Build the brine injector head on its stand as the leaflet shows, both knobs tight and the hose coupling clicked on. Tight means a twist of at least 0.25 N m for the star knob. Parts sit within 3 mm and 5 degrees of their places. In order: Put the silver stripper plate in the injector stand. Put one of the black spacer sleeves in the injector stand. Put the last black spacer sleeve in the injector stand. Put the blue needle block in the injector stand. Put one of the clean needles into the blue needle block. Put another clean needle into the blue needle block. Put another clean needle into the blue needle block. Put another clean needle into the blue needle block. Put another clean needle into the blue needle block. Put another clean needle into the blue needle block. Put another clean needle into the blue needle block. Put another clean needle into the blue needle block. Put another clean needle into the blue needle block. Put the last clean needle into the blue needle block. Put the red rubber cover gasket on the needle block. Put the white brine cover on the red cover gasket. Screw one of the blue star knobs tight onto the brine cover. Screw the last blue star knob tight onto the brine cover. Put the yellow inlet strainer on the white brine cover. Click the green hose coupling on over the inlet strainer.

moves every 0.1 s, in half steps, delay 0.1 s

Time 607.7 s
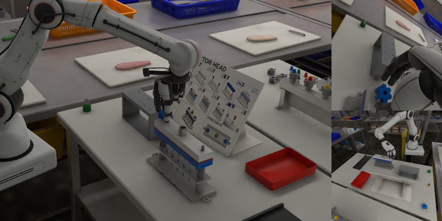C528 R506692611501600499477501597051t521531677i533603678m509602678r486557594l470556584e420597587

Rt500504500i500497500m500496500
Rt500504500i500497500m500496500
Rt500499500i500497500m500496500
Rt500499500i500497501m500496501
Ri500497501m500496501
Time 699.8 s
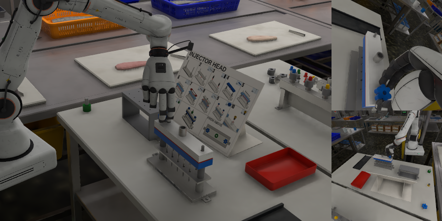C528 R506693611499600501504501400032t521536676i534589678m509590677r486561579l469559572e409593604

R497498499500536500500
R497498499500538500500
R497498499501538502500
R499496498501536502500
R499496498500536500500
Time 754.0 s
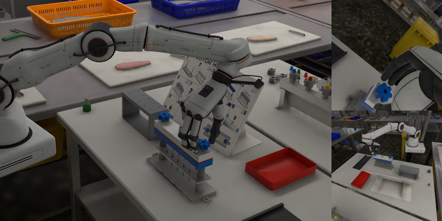C528 R536692566500600501423501437058t521525676i534604678m509605678r486559585l469557577e454622590

Ri500501500r500500503l500500502
Rr500500503l501500502
Rl501500502
Rr500499502l501500502
Rl500499502
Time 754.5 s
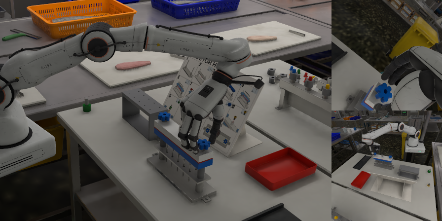C528 R536692565500600501423501437058t521527677i534606678m509606678r486557593l470556583e454622590

hold
R497498499500498500500l500499501
R497498499500490500500
R496496500500480500500
R496494501500472500500
R498492501500464500500
R498494501499462498500
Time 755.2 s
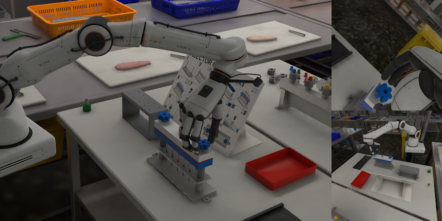C528 R536692565500600501432501427058t521527677i534606678m509606678r486557594l470555585e451616591

R498494501499462498500
R496496501499464498500
R496496500499464498500
R497496499499462498500
R497494499500462500500
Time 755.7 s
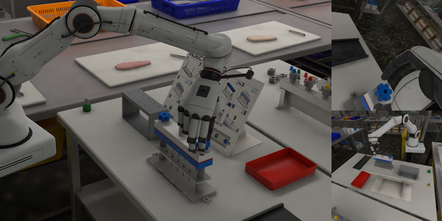C528 R536692566499600501463501407058t521527677i534606678m509606678r486557594l470555585e442604593

R497496499500464500500
R496496500499464498500
R496496500499462498500
R496496501499462498500
R497498499499464498500
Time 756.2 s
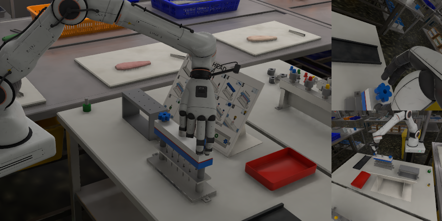C528 R535692565499600501498501400058t521527677i534606678m509606678r486557594l470555585e433594593

R497496499499464498500
R497496499499464498500
R498496501499464498500
R498498501500462500500
R497496499502462499500
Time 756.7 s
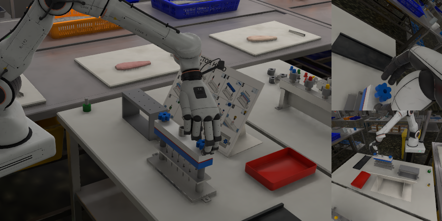C528 R535692565499600500534500406058t521527677i534606678m509606678r486557594l470555585e424588591

R497496499501464497500
R497496499501464497500
R498498501500462500500
R498498501499464498500
R498498501501464497500
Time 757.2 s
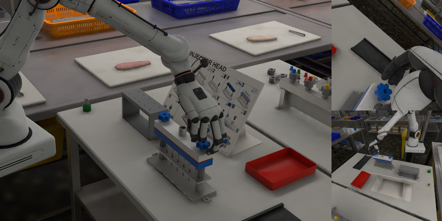C528 R535692565498600500565501424058t521527677i534606678m509606678r486557594l470555585e417583589

R497496499502462499500
R497494499502462499500
R497496499502464499500
R497498499502464499500
R497500499502464499500
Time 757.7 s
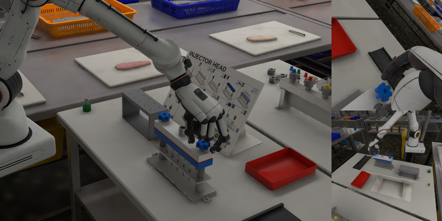C528 R535692565498600499588501452058t521527677i534606678m509606678r486557594l470555585e412581586

R499498498501464497500
R500496500501466497500
R498496501502468499500
R498498501502468499500
R498498501502466499500
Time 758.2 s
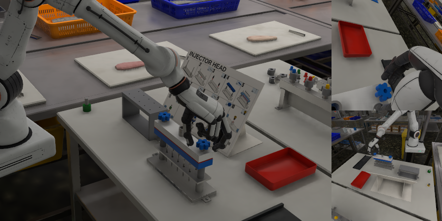C528 R535692565499600499599501484058t521527677i534606678m509606678r486557594l470555585e411581583

R499498503503464501500
R499498503503464501500
R499498503502462499500
R499498503504462499500
R499498503504462500500
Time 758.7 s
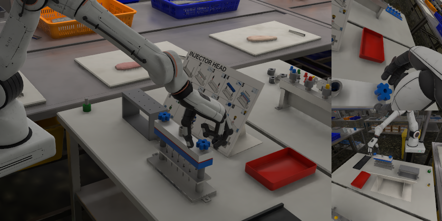C528 R535692565499600498598501518058t521527677i534606678m509606678r486557594l470555585e414582579

R498498501503464501500
R498498501502464499500
R496498501502462499500
R497498503503462501500
R498498501503462501500
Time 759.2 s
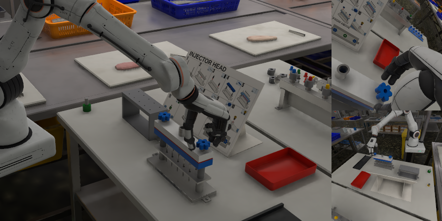C528 R535692564500600498586501551058t521527677i534606678m509606678r486557594l470555585e419586575

R497500499503464501500
R498500501503462501500
R499498503501462502500
R499498503501464502500
R496500501501462502500
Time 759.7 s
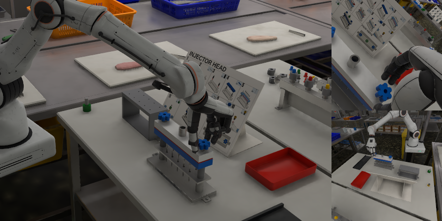C528 R535692564501600498562501578058t521527677i534606678m509606678r486557594l470555585e427592570

R496500501501462502500
R496498501503464501500
R496498501501464504500
R496500500501464504500
R498500501501462502500
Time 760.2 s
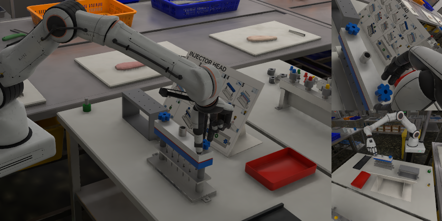C528 R535691564501600499530501595058t521527677i534606678m509606678r486557594l470555585e436601567

R498500501501462502500
R497500503499464503500
R497500503499464503500
R497498503501472502500
R496500501501482502500
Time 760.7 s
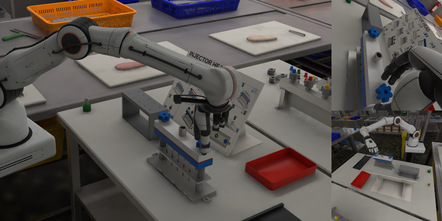C528 R536692564502600499495501600058t521527677i534606678m509606678r486557594l470555585e445612566

R496500501499490503500
hold
R498498501
hold
hold
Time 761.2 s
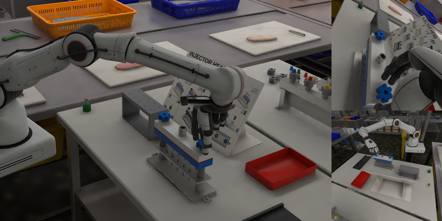C528 R536692564501600499486501599058t521527677i534606678m509606678r486557594l470555585e447616566

hold
R497498503500502500500t500503500i500499500m500498500
Rt500506500i500496500m500495500
Rm500495500
Rt500505500i500496500m500495500
Rt500504500i500496500m500495500
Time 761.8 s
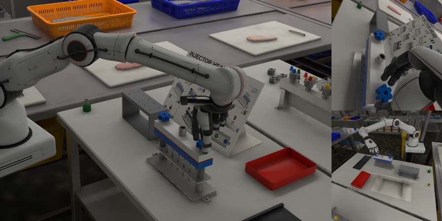C528 R536692565501600499487501599050t521531677i534603678m509602678r486557594l470555585e447616566

Rt500504500i500496500m500495500
Rt500504500i500496500m500495500
Rt500505500i500496500m500495500
Rt500499500i500496500m500495500
Rt500499500i500496501m500495500
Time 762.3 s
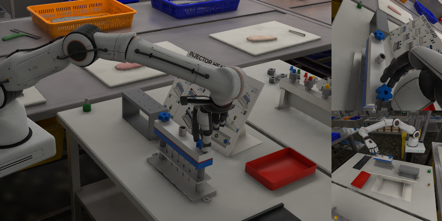C528 R536692565501600499487501599039t521536677i534597678m509594678r486557594l470555585e447616566

Ri500496501m500499500
Ri500495500
Ri500493499
Ri500493499
Rt501505499i500498499m500498499
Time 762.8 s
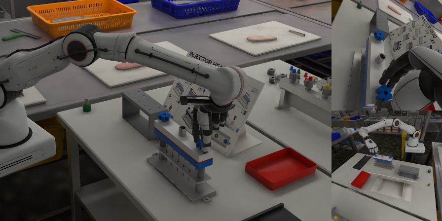C528 R536692565501600499487501599036t521534677i534590678m509592678r486557594l470555585e447616566

Rt501512498i499496499m500495499r500501497l501501497
R497498499500506500500t501517496i498494498m500493497r500500496l501501496
R498496501500514500500t501515497m500494498r500500496
R498498501500524500500t501512497r500500496l501501496
R498498501501532497500t501511498i499494498m500495498r500500496
R498498501501536497500r500501496l501501497
